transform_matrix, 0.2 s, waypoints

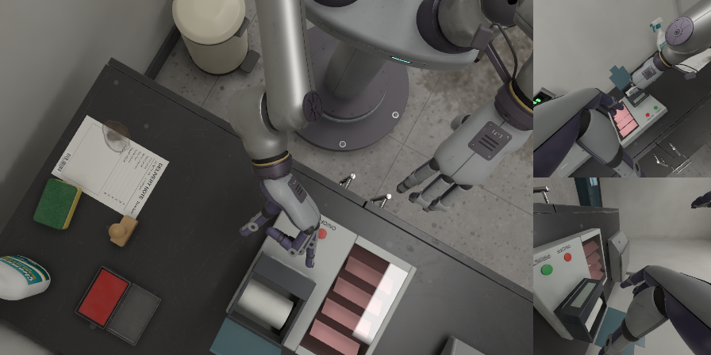R 663 -41 1071, 81 -5 -59, 11 99 7, 71, tips 17 -12 135, 28 114 138, 6 36 98, -11 31 88. L 449 118 1202, 0 0 -100, -97 24 0, 106, tips 17 12 136, 28 -115 137, 5 -116 138, -18 -116 134. Camera 631 -78 1888, -9 -3 -100, -38 92 0
right matrix: -0.579 0.109 0.808 0.663 0.123 0.991 -0.046 -0.041 -0.806 0.073 -0.588 1.071; gripper: 0.071; thumb: 0.017 -0.012 0.135; index: 0.028 0.114 0.138; middle: 0.006 0.036 0.098; ring: -0.011 0.031 0.088
left matrix: -0.240 -0.971 0.000 0.449 -0.971 0.240 -0.003 0.118 0.003 -0.001 -1.000 1.202; gripper: 0.106; thumb: 0.017 0.012 0.136; index: 0.028 -0.115 0.137; middle: 0.005 -0.116 0.138; ring: -0.018 -0.116 0.134

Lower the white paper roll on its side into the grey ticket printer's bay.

right matrix: -0.601 0.094 0.794 0.636 0.105 0.994 -0.038 -0.049 -0.792 0.061 -0.607 1.073; gripper: 0.070; thumb: 0.017 -0.012 0.136; middle: 0.005 0.036 0.098
left matrix: -0.240 -0.971 0.001 0.448 -0.971 0.240 -0.002 0.118 0.001 -0.002 -1.000 1.202
